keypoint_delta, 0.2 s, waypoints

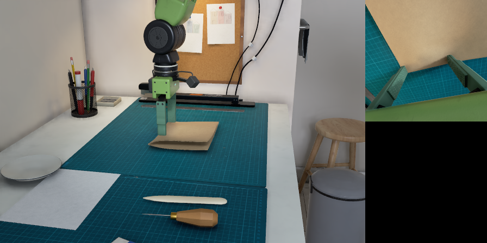R -46 369 1059, 0 100 0, -21 0 -98, 99. Base. Camera 387, 0 32 95, 100 1 0

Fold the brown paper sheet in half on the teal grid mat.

R503480502510500487490500513
